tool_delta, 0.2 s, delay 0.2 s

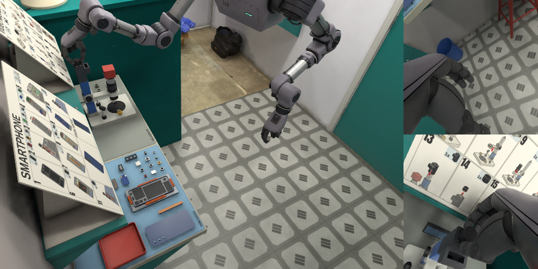R -482 682 1025, 0 100 -1, -94 0 -35, 20, tips 14 30 124, 22 65 126, 5 65 125, -12 41 57, -27 39 53. L 379 958 912, 31 94 16, 73 -34 60, 79, tips 15 0 124, 25 -93 125, 5 -94 126, -11 -40 66, -27 -38 59. Base. Camera 1857, 4 73 68, 100 -5 0

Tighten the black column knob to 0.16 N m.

R501500500500499522484t504531488i499482494m500484493r500502498l500502498 L499500500500500500501t500500500i500499500m500500500r500499499l500500500 B500500500
